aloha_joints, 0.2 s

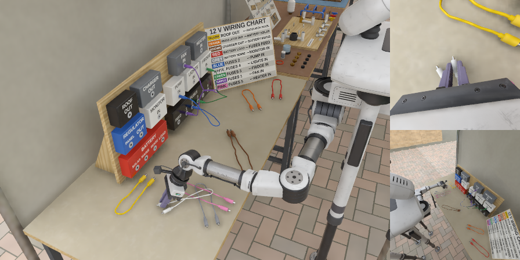R joints -92 79 92 94 122 66 134, 711 448 15, 39 32 -86, 63 -77 0, 12. Torso joints 659. Base. Camera 145 1166 1051, 39 -69 -61, -88 -46 -4
[-1.607, 1.385, 1.605, 1.638, 2.134, 1.158, 2.334, 0.11, 0.659, 0.000, 0.000, 0.000]

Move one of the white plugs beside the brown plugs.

[-1.610, 1.406, 1.589, 1.644, 2.124, 1.186, 2.305, 0.00, 0.659, 0.000, 0.000, 0.000]
